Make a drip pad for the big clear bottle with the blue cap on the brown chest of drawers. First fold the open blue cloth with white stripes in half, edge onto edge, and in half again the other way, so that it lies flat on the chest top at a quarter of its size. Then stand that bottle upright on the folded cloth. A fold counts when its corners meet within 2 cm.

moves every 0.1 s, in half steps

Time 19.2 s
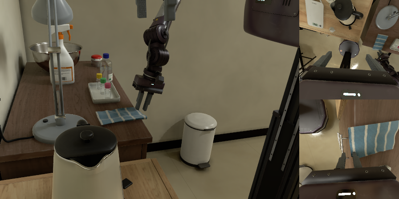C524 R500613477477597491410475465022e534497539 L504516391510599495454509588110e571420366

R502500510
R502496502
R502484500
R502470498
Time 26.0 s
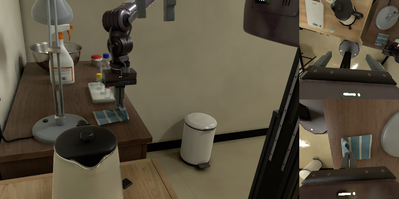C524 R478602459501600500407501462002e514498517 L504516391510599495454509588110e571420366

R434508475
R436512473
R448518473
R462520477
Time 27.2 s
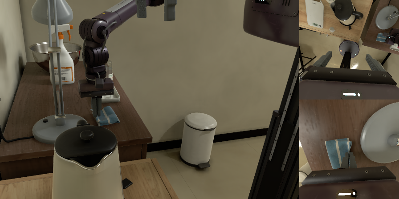C524 R461609452500600500407500462002e507504498 L504516391510599495454509588110e571420366

R508498502
R508502500500500500515
R506502498500500500506
R504498498
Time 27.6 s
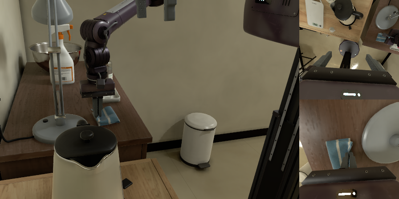C524 R462609452500600500407500462010e508504499 L504516391510599495454509588110e571420366

hold
R502498498500500500504
R500498498
R496498498
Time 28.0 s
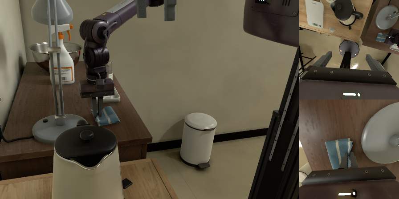C524 R461609452500600500407500462007e507504498 L504516391510599495454509588110e571420366

R492496494
R490496492
R490494494
R492490494
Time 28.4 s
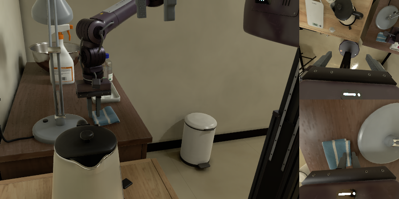C524 R459609451500600500407500462016e507504495 L504516391510599495454509588110e571420366

R492478496
R494466496500500500517
R498450500
R502442502500500500520
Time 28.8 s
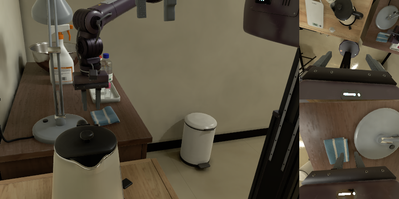C524 R457600450500600500407500462040e506501496 L504516391510599495454509588110e571420366

R504452502
R504466500e496480500
R504482498
hold
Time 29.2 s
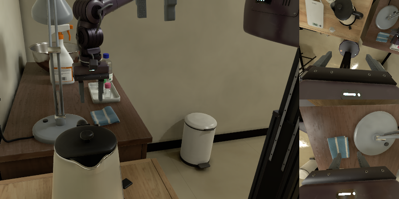C524 R457594451500600500407500462050e506496499 L504516391510599495454509588110e571420366

hold
hold
R520486508
R538472521
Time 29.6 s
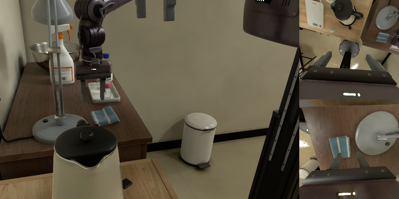C524 R460593452500600500407500462050e506496500 L504516391510599496454509588110e571420366

R553462539
R561456555502502502500
R549460577
R528468597500502498511
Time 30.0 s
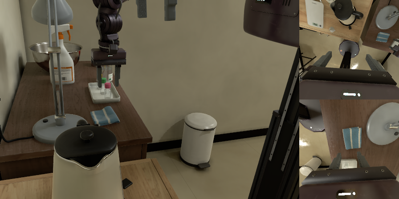C524 R470584466499600501407499463050e513492518 L504516391510599495454509588110e571420366

R506476608
R492482610
R486484610500500500500
R486484608500502500512
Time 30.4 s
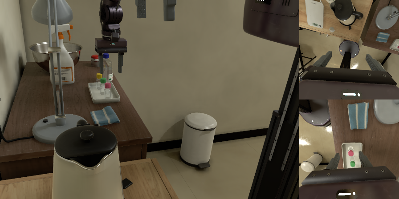C524 R468580491500600500407500464068e523488532 L504516391510599495454509588110e571420366

R482484610e530486529
R480486614e522486520
R480488616
R482490616502502502518
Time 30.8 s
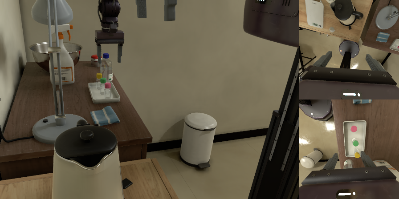C524 R463578517500600500407500464080e530486538 L504516391510599495454509588110e571420366

R482490614
R482488610
R482486598
R485486580500502500500
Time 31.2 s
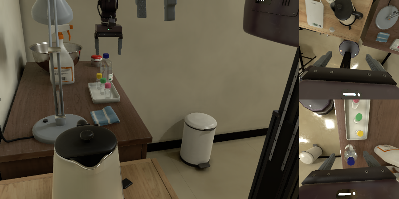C524 R459576541500600500406500465091e531486539 L504516391510599495454509588110e571420366

R491488554
R495490532
R500494514
R502496502
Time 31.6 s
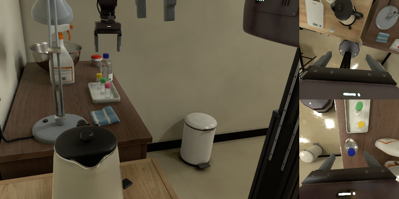C524 R457574547500600500406500466091e528486537 L504516391510599495454509588110e571420366

hold
hold
hold
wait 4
R502514494
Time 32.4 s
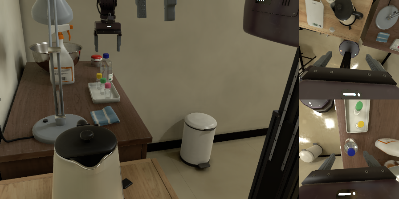C524 R457575547500600500406500466091e528486536 L504516391510599495454509588110e571420366

R498532492
R496548494
R494556494
R498560498
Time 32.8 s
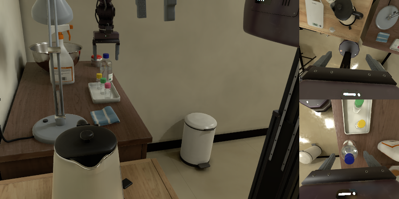C524 R455587546500600500406500466091e524490533 L504516391510599495454509588110e571420366

R502558500
R506546500500498502500
R506530498
R506512498
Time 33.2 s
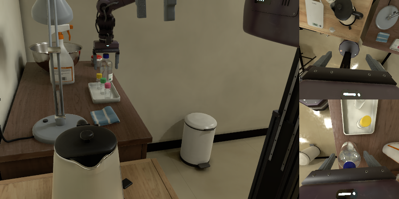C524 R455596547500600500406500465091e522495529 L504516391510599495454509588110e571420366

hold
hold
R504498498500500500460
R504498498500500500460
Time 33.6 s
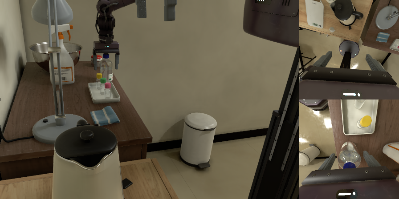C524 R455596547500600500406500465091e522496529 L504516391510599495454509588110e571420366

R504496496500500500460
hold
R506496498500500500460
R506498498500500500460
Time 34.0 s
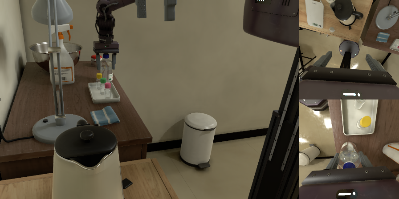C524 R455596546500600500406500465061e522496529 L504516391510599495454509588110e571420366

R506498498500500500460
R506498498500500500490
R506498498500500500490
R506498498500500500490
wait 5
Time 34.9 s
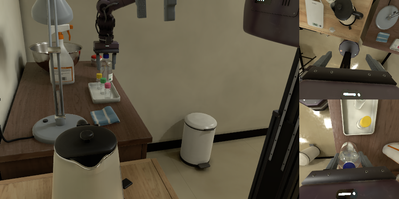C524 R455596546499600500406499465061e522496529 L504516391510599495454509588110e571420366

R506474498
R506446496e506470512
R506422490
R510412480
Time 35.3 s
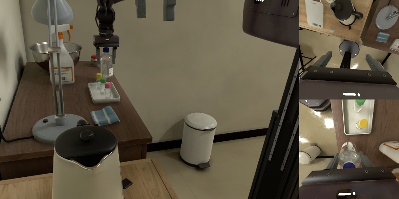C524 R456587546500600500406500465061e525490533 L504516391510599495454509588110e571420366

R511412456
R509422432
R514450408
R520480390
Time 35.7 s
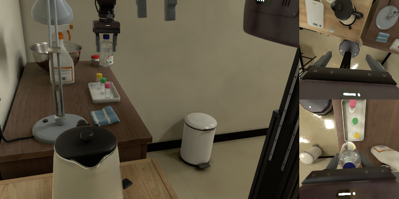C524 R458571532499600500406499465061e530484538 L504516391510599495454509588110e571420366

R522494384
R522496384
R522494384e476488480
R524494384e468478471 Le492502504
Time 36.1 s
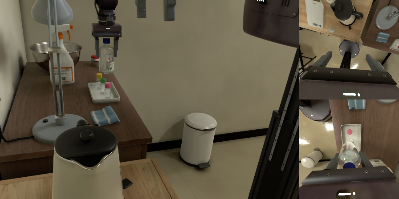C524 R462571507500600500406500465061e527484536 L504516391510599495454509588110e571420366

R520496382e461476461 Le490504504
R518500380e455474451
R518498382e455480447
R520498386e455492441
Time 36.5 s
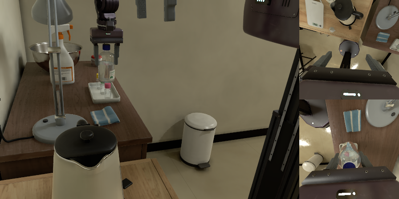C524 R465571480500600500406500465061e519479527 L504516391510599495454509588110e571421366

R520506392500500500500e457502439
R518520402e459508435
R515544424
R509562448
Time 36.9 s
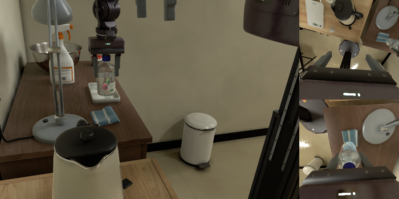C524 R469576459500600500406500465061e510480514 L504516391510599495454509588110e571420366

R506566474
R504558490
R506548498
R506536498
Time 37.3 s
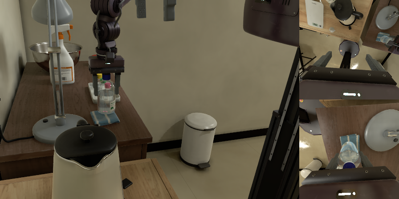C524 R469591456500600500406500465061e508487509 L504516391510599495454509588110e571420366

R504516498
R504502498
hold
hold
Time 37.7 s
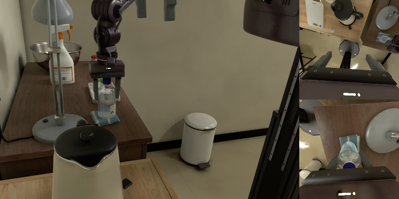C524 R469593455500600500406500465061e508488509 L504516391510599495454509588110e571420366

hold
hold
R502496502
hold
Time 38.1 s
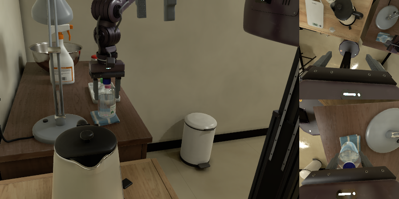C524 R469593456500600500406500465061e508488509 L504516391510599495454509588110e571420366

hold
hold
R502498498
R500502498
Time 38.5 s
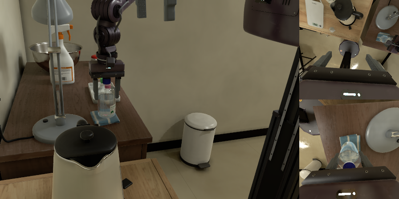C524 R469593456500600500406500465061e508488509 L504516391510599495454509588110e571420366

R502504498
R502504498
R502504500
R502504500
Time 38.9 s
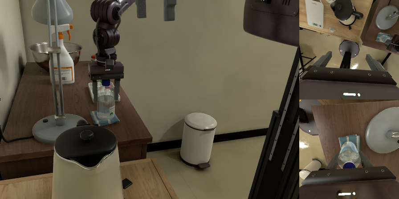C524 R469595456500600500406500465061e508489508 L504516391510599495454509588110e571420366

R504504500
R504504500
R502496500
hold
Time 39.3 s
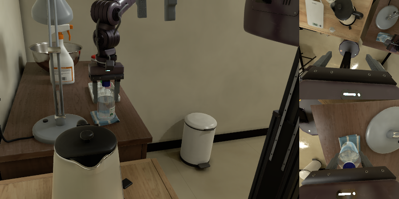C524 R469595456500600500406500465061e508489508 L504516391510599495454509588110e571420366

hold
R504498498
hold
hold
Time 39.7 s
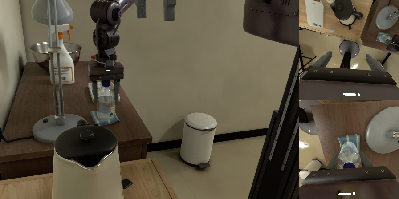C524 R469595456500600500406500465061e508490508 L504516391510599495454509588110e571420366

R504498500500500500529
hold
hold
hold
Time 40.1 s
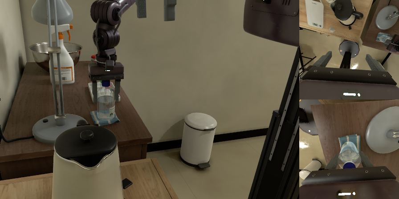C524 R469595456500600500406500465071e508490508 L504516391510599495454509588110e571420366

hold
hold
R502496498
R504482498
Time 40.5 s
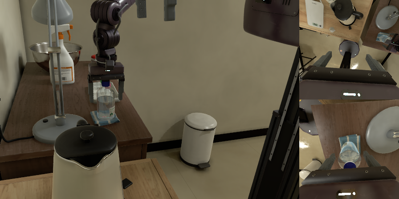C524 R469595456500600500406500465090e508490508 L504516391510599495454509588110e571420366

R504462500
R504440500
R506424500
R504420500
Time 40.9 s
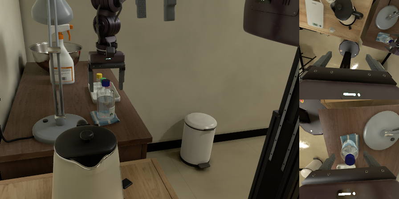C524 R469583456499600500406499465090e509485512 L504516391510599495454509588110e571420366

R500426498e500460502
R500440498e498458492
R502458498e498462490
R504478498
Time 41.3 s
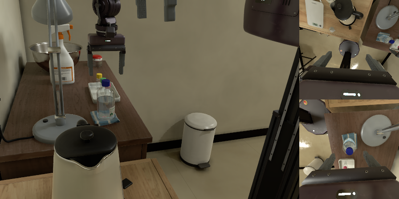C524 R469570456500600500406500465090e510476512 L504516391510599495454509588110e571420366

hold
hold
hold
hold
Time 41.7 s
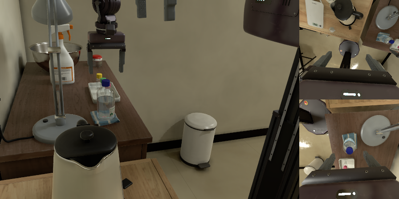C524 R469569456500600500406500465090e510475512 L504516391510599495454509588110e571420366

hold
hold
hold
hold
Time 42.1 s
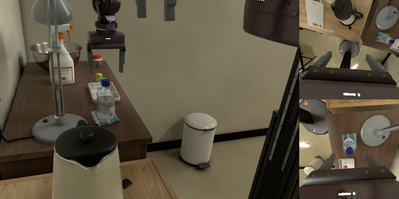C524 R469569456500600500406500465090e510475512 L504516391510599495454509588110e571420366

hold
hold
hold
hold
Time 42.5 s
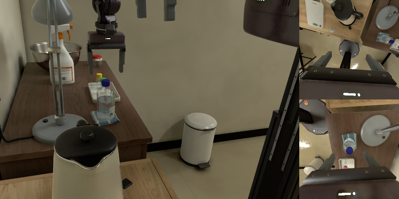C524 R469570456500600500406500465090e510475512 L504516391510599495454509588110e571420366

done
